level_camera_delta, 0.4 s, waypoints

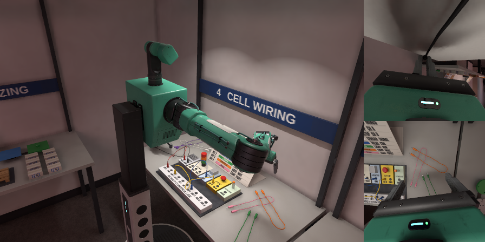R 428 751 1062, 24 94 25, 72 0 -69, 110. L -257 1051 1788, -70 65 30, -39 1 -92, 11. Base. Camera 1089, 0 42 91, 100 1 0

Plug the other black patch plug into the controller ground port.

R499500499500500500500 L522425392511494453489 B500500500
